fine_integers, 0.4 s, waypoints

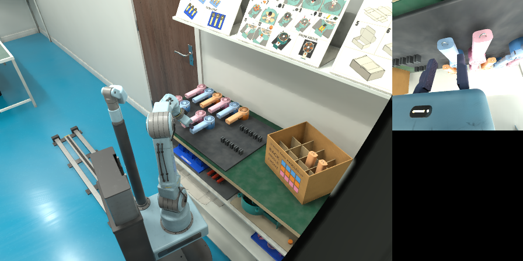R 301 326 97, 46 10 -88, -21 98 0, 41. Base. Camera -178 -881 1085, 32 71 -63, 89 -46 -7
30104,32615,9690,-2800,26406,710,4106,0,0,0

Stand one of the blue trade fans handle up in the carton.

31440,32326,5213,-2426,22794,1072,5206,1,-1,2
